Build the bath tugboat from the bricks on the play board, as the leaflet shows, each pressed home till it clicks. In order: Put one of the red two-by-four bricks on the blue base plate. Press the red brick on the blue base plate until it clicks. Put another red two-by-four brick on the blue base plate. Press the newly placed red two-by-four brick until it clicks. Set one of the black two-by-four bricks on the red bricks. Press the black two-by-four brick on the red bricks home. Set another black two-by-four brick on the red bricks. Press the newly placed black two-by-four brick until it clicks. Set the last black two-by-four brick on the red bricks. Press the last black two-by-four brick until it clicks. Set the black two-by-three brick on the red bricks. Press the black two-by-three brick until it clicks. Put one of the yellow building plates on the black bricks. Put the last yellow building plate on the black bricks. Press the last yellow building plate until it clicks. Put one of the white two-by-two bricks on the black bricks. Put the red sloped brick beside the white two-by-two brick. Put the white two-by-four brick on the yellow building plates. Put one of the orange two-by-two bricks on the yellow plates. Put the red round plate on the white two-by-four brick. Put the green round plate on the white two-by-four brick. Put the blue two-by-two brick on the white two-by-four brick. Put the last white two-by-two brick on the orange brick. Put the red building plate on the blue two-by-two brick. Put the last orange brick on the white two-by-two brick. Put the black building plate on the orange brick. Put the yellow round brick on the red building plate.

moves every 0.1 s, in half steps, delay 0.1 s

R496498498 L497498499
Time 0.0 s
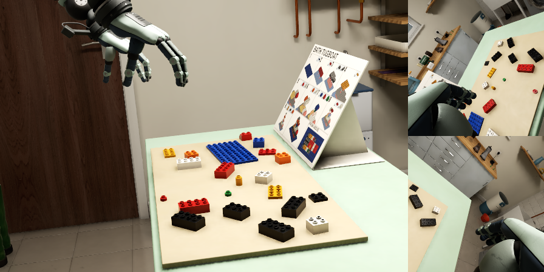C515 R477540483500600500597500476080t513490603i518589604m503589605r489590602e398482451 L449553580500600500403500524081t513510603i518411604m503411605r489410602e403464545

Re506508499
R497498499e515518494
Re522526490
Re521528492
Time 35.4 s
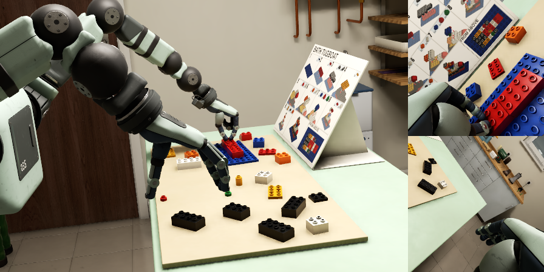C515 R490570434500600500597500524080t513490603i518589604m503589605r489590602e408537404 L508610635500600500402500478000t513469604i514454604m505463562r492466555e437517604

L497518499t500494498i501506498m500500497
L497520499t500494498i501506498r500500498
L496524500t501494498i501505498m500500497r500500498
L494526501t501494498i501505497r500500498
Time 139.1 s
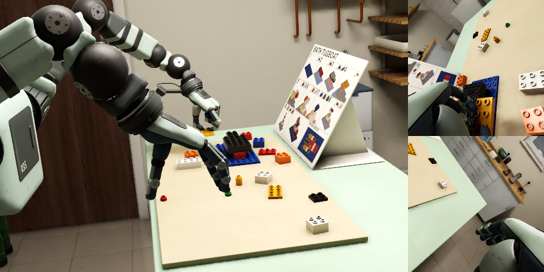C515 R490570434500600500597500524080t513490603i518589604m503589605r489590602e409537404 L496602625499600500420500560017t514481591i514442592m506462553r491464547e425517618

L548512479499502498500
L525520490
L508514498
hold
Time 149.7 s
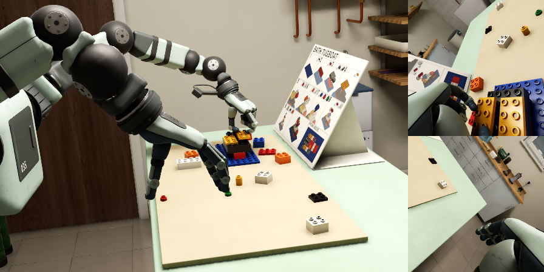C515 R490570434500600500597500524080t513490603i518589604m503589605r489590602e408537404 L518605622499600497421501561016t514481591i515442592m506463553r492464548e439533619

hold
hold
L497500499
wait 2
L495504499499498498500
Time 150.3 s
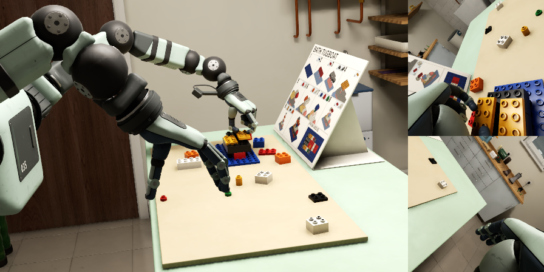C515 R490570434500600500597500524080t513490603i518589604m503589605r489590602e408537404 L518605621499600497421501561016t514481591i515442592m506463553r492464548e439533618

L492510498499494498500
L495510499
L497506499
hold
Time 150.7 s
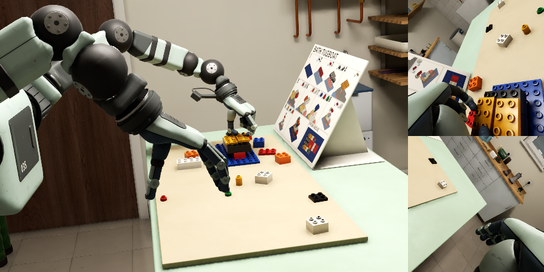C515 R490570434500600500597500524080t513490603i518589604m503589605r489590602e408537404 L518607621500600496419502559016t514481591i515442592m506463553r492464548e438532618

hold
L497502502
L495502503
L495504503
L495506503
L496512500
L497518499
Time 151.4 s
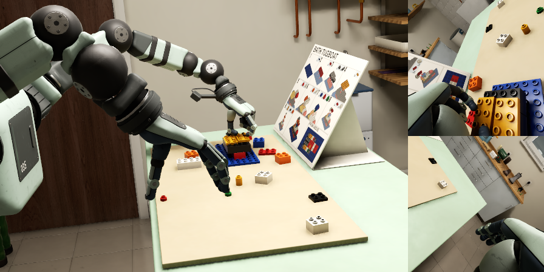C515 R490570434500600500597500524080t513490603i518589604m503589605r489590602e408537404 L517607621501600496419503559016t514481591i515442592m506463553r492464548e438532618

L496524500
L494530501
L494536501
L495538503
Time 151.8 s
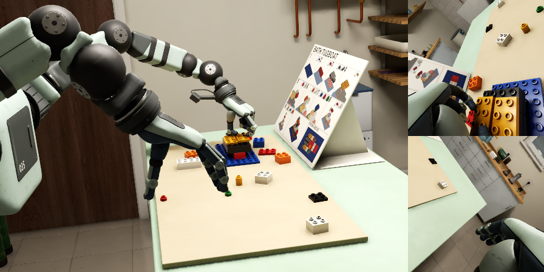C515 R489570434500600500597500524080t513490603i518589604m503589605r489590602e409537404 L517607621502600497419504559016t514481589i515441591m506463553r492464548e439533618

L495538503
hold
hold
L497518502
L498502501
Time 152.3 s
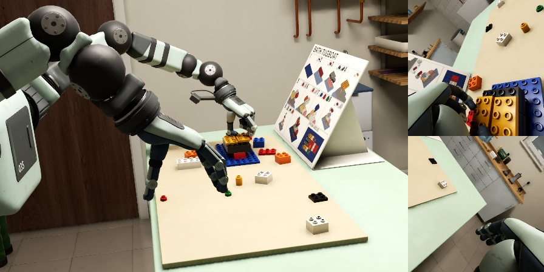C515 R489570434500600500597500524080t513490603i518589604m503589605r489590602e409537404 L517607621501600497419503559017t514481589i515441590m506463553r492464548e439533618

L497500499
L496502500
L493504500
hold
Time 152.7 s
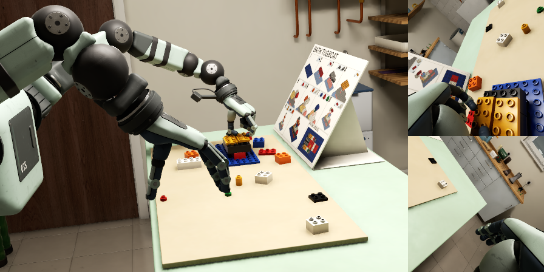C515 R490570434500600500597500524080t513490603i518589604m503589605r489590602e409537404 L518607621500600496419502559016t514481591i515442592m506463553r492464548e439532618

L496504498
hold
L499502498
L499502503
L498504504
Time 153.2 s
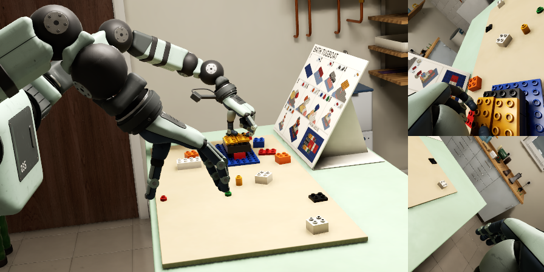C515 R490570434500600500597500524080t513490603i518589604m503589605r489590602e409537404 L517607621500600496419502559016t514481591i515442592m506463553r492464548e439532618

L497504506
L496504505
L494502501
L496502500
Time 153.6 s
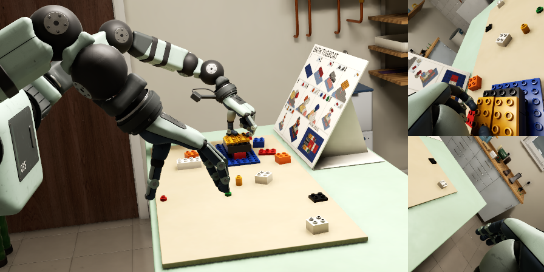C515 R490570434500600500597500524080t513490603i518589604m503589605r489590602e408537404 L517607621500600496419502559016t514481591i515442592m506463553r492464548e438532618

L497504499
L499510498
L496516498
L497520499
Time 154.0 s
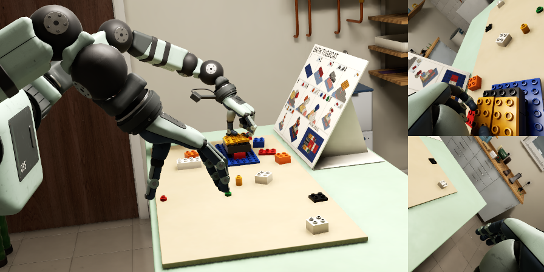C515 R490570434500600500597500524080t513490603i518589604m503589605r489590602e409537404 L517607621500600496419502559016t514481591i515442592m506463553r492464548e438532618

L496526500
L495532503
L495536503
hold
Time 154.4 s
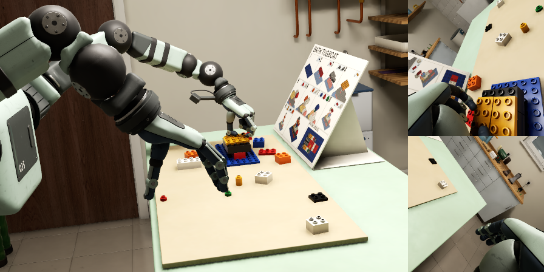C515 R489570434500600500597500524080t513490603i518589604m503589605r489590602e409537404 L517608621502600497419503559016t514481590i515441591m506463553r492464548e439533618

hold
hold
L494538506
L492542507
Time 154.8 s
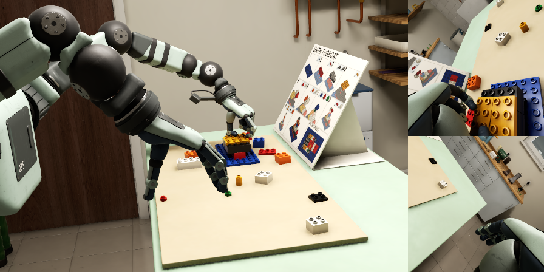C515 R489570434500600500597500524080t513490603i518589604m503589605r489590602e409537404 L517608621501600497419503559016t514481590i515441591m506463553r492464548e439533618

L492544507
hold
hold
L492548507
L492550507
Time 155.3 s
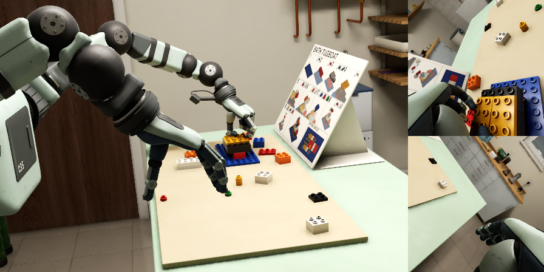C515 R489570434500600500597500524080t513490603i518589604m503589605r489590602e409537404 L517608621502600498419503559016t514481589i515441591m506463553r492464548e439533618

hold
hold
L492526507t501492498i501510497r500500499
L492504507t500497500i500504500r500500499
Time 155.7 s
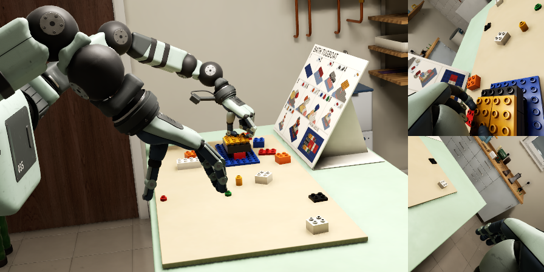C515 R489570434500600500597500524080t513490603i518589604m503589605r489590602e409537404 L517608621501600498419502559016t514481589i515441591m506463553r492464547e439533618

L492490507497500502500t500501500i500501500r500500501
L493480504i500499500r500500501
L495476499t500502500
L496480498t499504500i499496500m500501503r500501502
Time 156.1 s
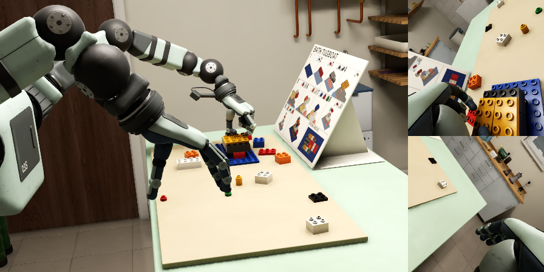C515 R490570434500600500597500524080t513490603i518589604m503589605r489590602e409537404 L517606622499600496419502559017t514481590i515441591m506463553r492464548e438532618

L497490499i499496500m500500505r500501504
Lt500502500m500501506r500501505
Lm500500505r500501505
Lt500500501m500500504
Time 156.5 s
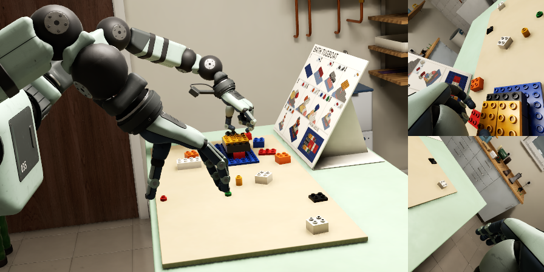C515 R490570434500600500597500524080t513490603i518589604m503589605r489590602e408537404 L516604622500600496419502559022t514485590i514437591m506464558r492465552e437530618

hold
Lr500500501
L501498497503500501500t500497500i500503500m499500501
L503498494506500499500t500494500i500507501
L504498491508500498500t501491500i501510501
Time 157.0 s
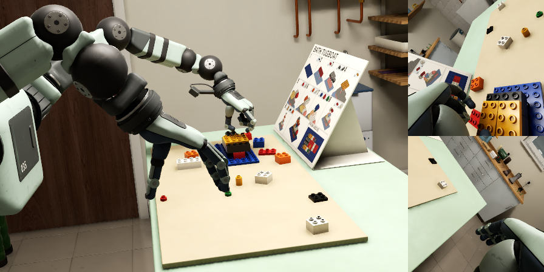C515 R490570434500600500597500524080t513490603i518589604m503589605r489590602e408537404 L516604622499600497419501559022t514484591i514437591m506463562r492466555e437530618

Lt501490500i501510500
Lt501492500i501505500
Lt500500499i500501499
Li501504498m500500499r500500499
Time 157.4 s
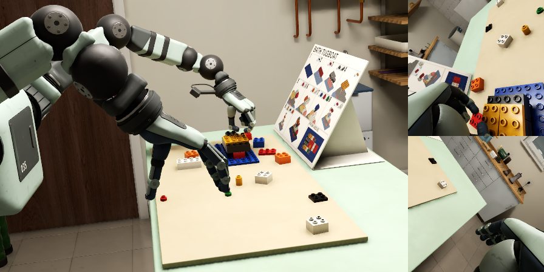C515 R490570434500600500597500524080t513490603i518589604m503589605r489590602e408537404 L517604621500600500419500559006t514474591i515447592m505464562r492466555e438529616

Lt500504500i500502500m500500501r500500501
Lt500499500m500500501
Lt500496501r500500501
Lt500497500
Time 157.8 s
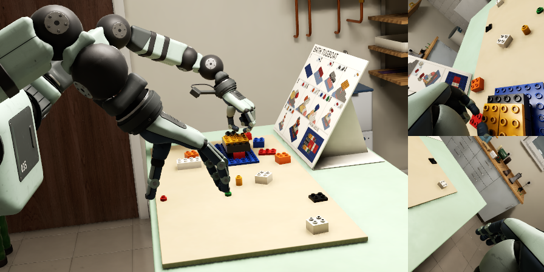C515 R490570434500600500597500524080t513490603i518589604m503589605r489590602e408537404 L517604621500600500419500559007t514476590i515449592m505464562r492466556e438529616

L494506506t501497499i501504498m500500499r500500499
L493512511t500501500i500501500m501500500
L495514507t500500499i500501499
L498514504t500499501i499498501
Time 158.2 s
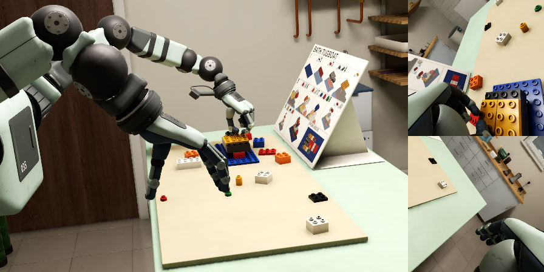C515 R490570434500600500597500524080t513490603i518589604m503589605r489590602e408537404 L517605622500600500419500559003t515473590i516451591m505464562r492466555e438529617

L497514499t500499500r500500501
L499514498
L497520499
L497526499t500500501
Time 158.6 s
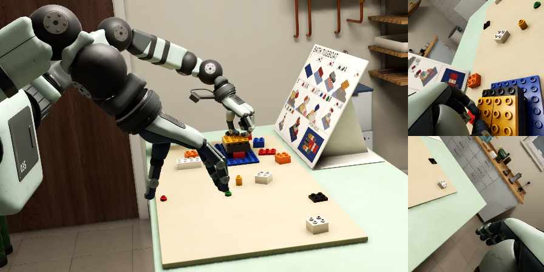C515 R489570434500600500597500524080t513490603i518589604m503589605r489590602e408537404 L517607622501600500419501559003t514472589i515450591m506464562r492466556e439531617

L496530500499500503500
L495534503t500499501i500500501m499500500r500500499
L494534501t501496500i501503500m499500498r500500498
L494530501t501493498i501506498m500500497r500500497
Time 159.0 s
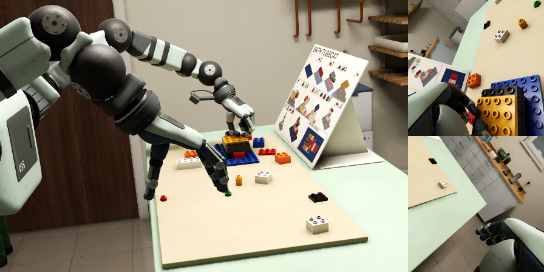C515 R489570434500600500597500524080t513490603i518589604m503589605r489590602e409537404 L517608622502600500419502559002t514472588i516451589m505464562r492466555e439532617

L494514501t501492498i501507498
L496494500i500504500m500500497r500500498
L498478501t501498501i500500502m500500497r500500498
L498470501t500506504i499493504m500500502r500500503
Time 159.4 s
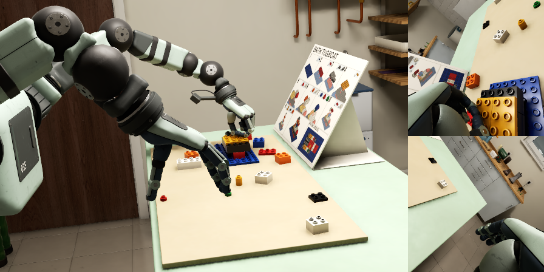C515 R490570434499600500597501524080t513490603i518589604m503589605r489590602e409537404 L517608622500600500419500559000t515466587i516456588m505464559r492466552e439531617

L497478502m500500504
hold
Li499498501
Lt500501500
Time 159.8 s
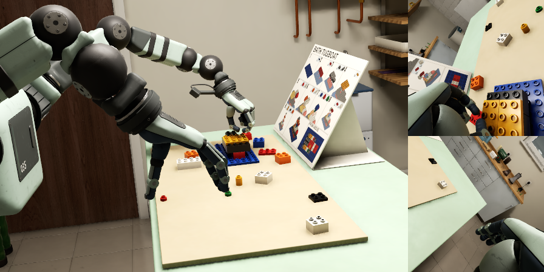C515 R490570434500600500597500524080t513490603i518589604m503589605r489590602e408537404 L517604622500600500419500559002t515471591i515450591m505464562r492466556e438529617

L497498499
hold
L499490494500502500500t500503500i500497500
L502478483500504500500t499506500i499494500
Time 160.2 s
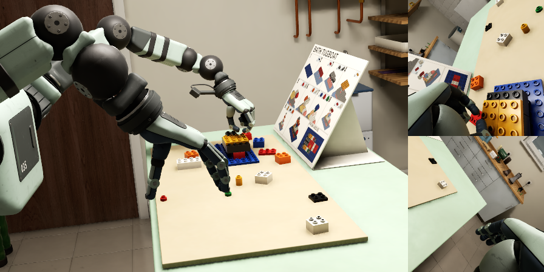C515 R490570434500600500597500524080t513490603i518589604m503589605r489590602e408537404 L517604622500600500419500559003t515472590i515449592m505464562r492466556e438529616

L505476460500510500500t499510501i499491500
L506486434500522500500t499509499i499490499
L508498414500530500500t499508500i499493500
L513508402500536500500
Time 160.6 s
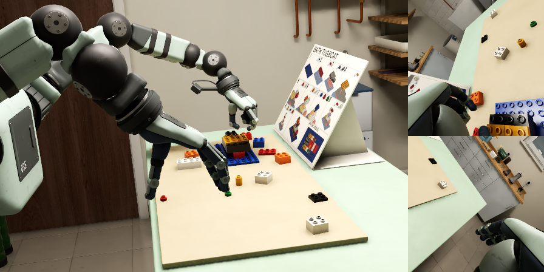C515 R490570434500600500597500524080t513490603i518589604m503589605r489590602e408537404 L518601612500600500427500568018t514482590i514439591m505464562r492466556e439527613

L514512400500536500500i500498500
L516514396500538500500t500501500i500499500
L516510396499538498500
L515510399499536498500
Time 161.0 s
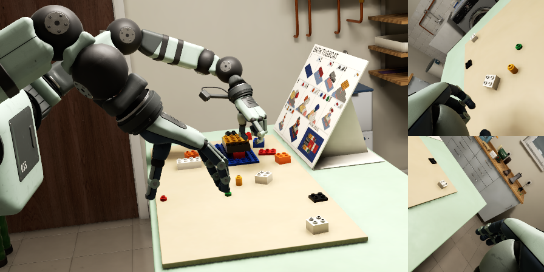C515 R490570434500600500597500524080t513490603i518589604m503589605r489590602e408537404 L522603590500600501448499585022t513485591i514436592m505464562r492466556e446531606

L517514405500534500500
L515520418500530500500
L510526441498522501500
L504528467498512501500
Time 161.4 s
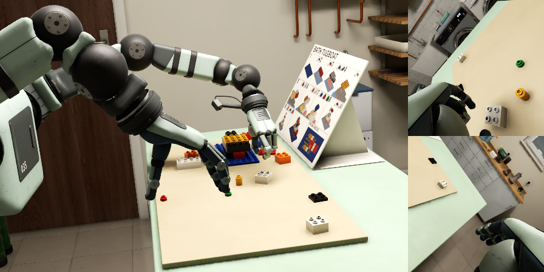C515 R490570434500600500597500524080t513490603i518589604m503589605r489590602e408537404 L526607570500600501470499595022t513485590i514436592m505464562r492466556e453541597

L498522485499504498500
L497510495
hold
hold
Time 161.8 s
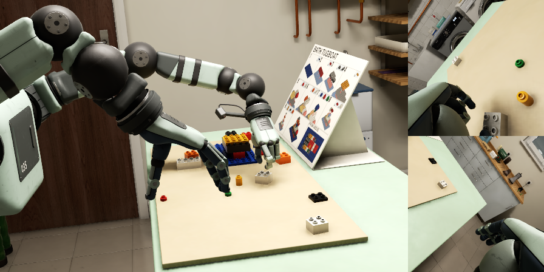C515 R490570434500600500597500524080t513490603i518589604m503589605r489590602e408537404 L527611567500600500473500596022t513485590i514436592m505464562r492466556e456546595

hold
hold
hold
L496498505
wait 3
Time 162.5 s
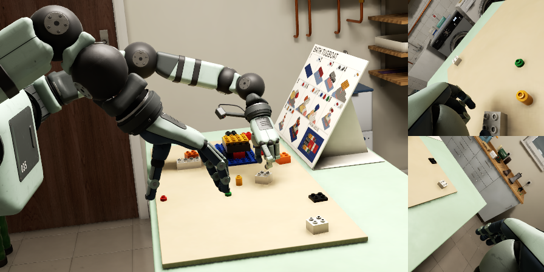C515 R490570434500600500597500524080t513490603i518589604m503589605r489590602e408537404 L527611567500600500473500596022t513485590i514436592m505464562r492466556e456545595

L497510502
L495520503
L494524501
L496520500
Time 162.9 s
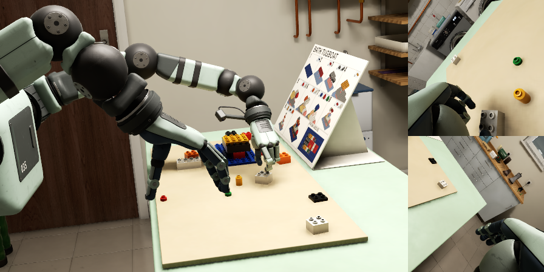C515 R490570434500600500597500524080t513490603i518589604m503589605r489590602e408537404 L527613567500600500473500596022t513485590i514436592m505464562r492466556e456546595

L497512499
hold
hold
hold
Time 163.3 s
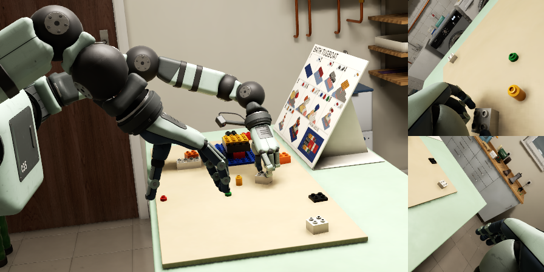C515 R490570434500600500597500524080t513490603i518589604m503589605r489590602e408537404 L527616567500600500473500596022t513485590i514436592m505464562r492466556e456548595

Lt500497500i500504500
Lt501495500i501505500
Li501505500
Li501505500
Lt500502500i500501500
Lt499498499i500504498m500500499r500500499
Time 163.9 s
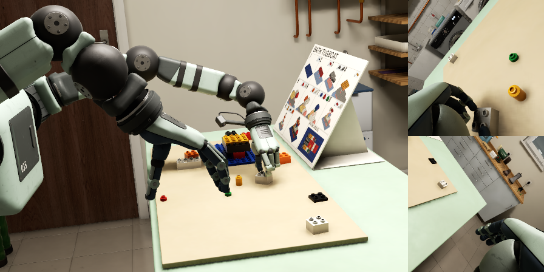C515 R490570434500600500597500524080t513490603i518589604m503589605r489590602e408537404 L527616567500600500473500596016t514481591i514441592m505464562r492466556e456548595

Lm500500498r500500498
Lt500496499i500504499
L497494502t501496499i501505499m500500498r500500498
L497484502t501495498i501506498m500500498r500500498
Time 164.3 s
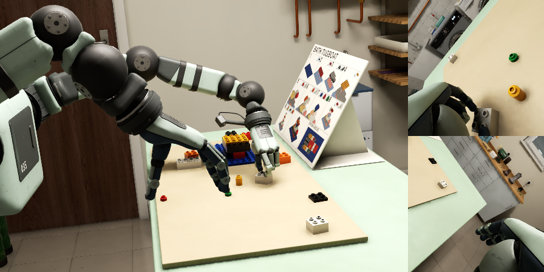C515 R490570434500600500597500524080t513490603i518589604m503589605r489590602e408537404 L527616567500600500473500596016t514481591i514442592m505464560r492466554e456548595

L497472502t500494498i501508497m500500497r500500498
L497464502t500493498r500500498
L497468502
Lt500492497i501510496m500499498r500500498
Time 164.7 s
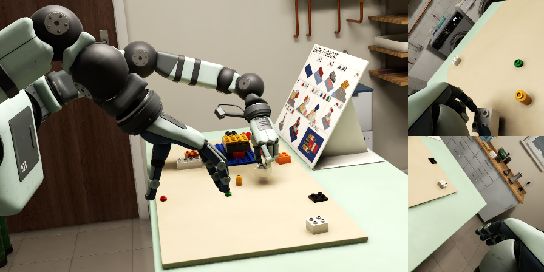C515 R490570434500600500597500524080t513490603i518589604m503589605r489590602e408537404 L527610567500600500473500596016t514481591i514442592m505464557r492466551e455545596

L497496499
Lt500490496i502511496m500500498r500499498
hold
L497498502t501489496i502512495m500500498r500499498
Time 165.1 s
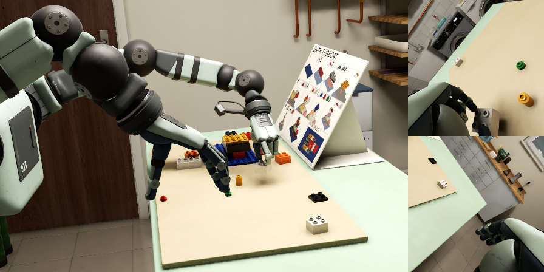C515 R490570434500600500597500524080t513490603i518589604m503589605r489590602e408537404 L527609567500600500473500596016t514481591i514442592m505463555r492465549e455544596

L497496502
L495480507500498500500
L494464517500494500500m500499499r500499499
L489458541498488501500
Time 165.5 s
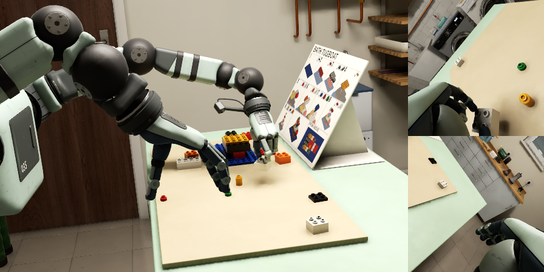C515 R490570434500600500597500524080t513490603i518589604m503589605r489590602e408537404 L527606568500600500472500596016t514481591i514442592m505463554r492465548e455543596

L481464567498480501500
L476474590498474501500
L472486604498472501500
L471492609499472503500
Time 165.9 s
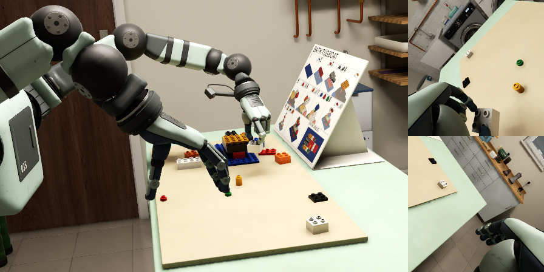C515 R490570434500600500597500524080t513490603i518589604m503589605r489590602e408537404 L523600583500600499457501590017t514481591i514442592m505462553r492464547e449534602

L472492611499472503500
L474492610498470501500
L475494612498470501500
L476494611499472503500
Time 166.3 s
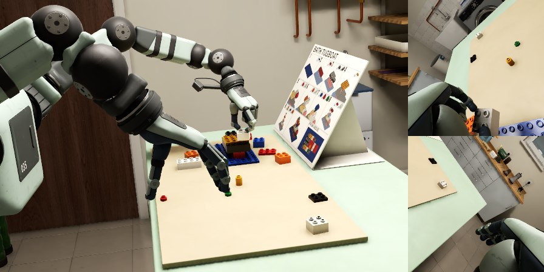C515 R490570434500600500597500524080t513490603i518589604m503589605r489590602e408537404 L517598610499600497436501577017t514481591i514442592m505462553r492464547e439530615

L476494606501472502500
L478498594500474500500
L480504574500478500500
L485516550500488500500
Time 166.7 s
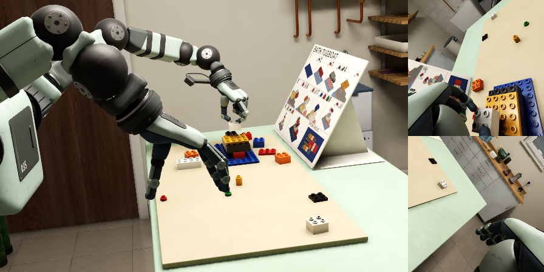C515 R490570434500600500597500524080t513490603i518589604m503589605r489590602e408537404 L512598629498600496424501565017t514481591i514442592m505462553r492464547e435531622

L491522528500494500500
L495516512
L498504504
hold
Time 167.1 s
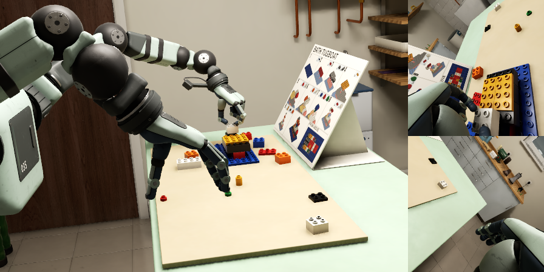C515 R490570434500600500597500524080t513490603i518589604m503589605r489590602e408537404 L511602635498600496421501561017t514481591i514442592m505462553r492464547e434534625

hold
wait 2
L498498497
L500498496
hold
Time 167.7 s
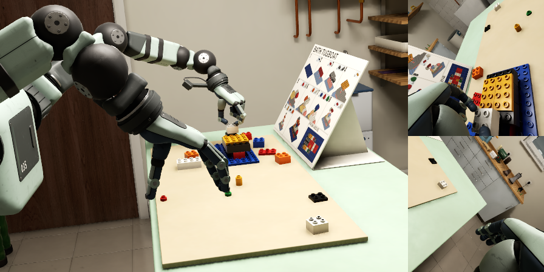C515 R490570434500600500597500524080t513490603i518589604m503589605r489590602e408537404 L511601634498600496421501561017t514481591i514442592m505462553r492464547e434534625

hold
hold
L498506497500502500500
L497514495
L498512497500502500500
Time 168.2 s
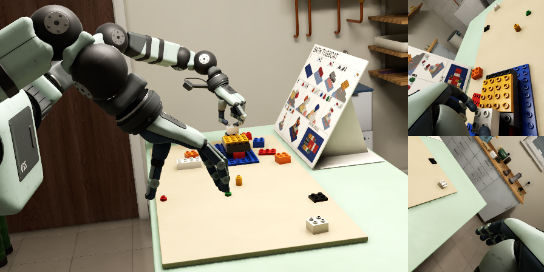C515 R490570434500600500597500524080t513490603i518589604m503589605r489590602e408537404 L511603634498600496422501562017t514481591i514442592m505462553r492464547e434534625

L497506499
hold
L497502499t499489496
hold
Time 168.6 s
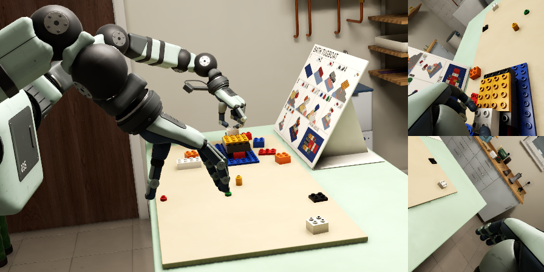C515 R490570434500600500597500524080t513490603i518589604m503589605r489590602e408537404 L511604634498600496422501563017t514481591i514442592m505462553r492464547e435535625

hold
L498510501
L498516501
L496522500
L497524502
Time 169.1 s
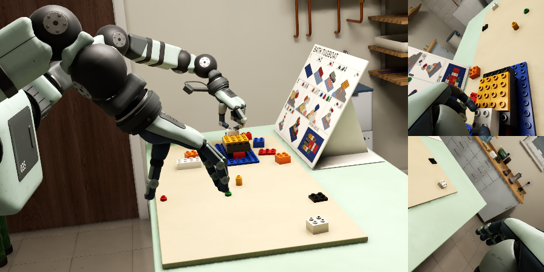C515 R489570434500600500597500524080t513490603i518589604m503589605r489590602e409537404 L511605634499600497422501563017t514481591i514442592m505462553r492464547e435536625

L497524502
Lt501489497
L497522502
hold
L497520502t500492498i501509497
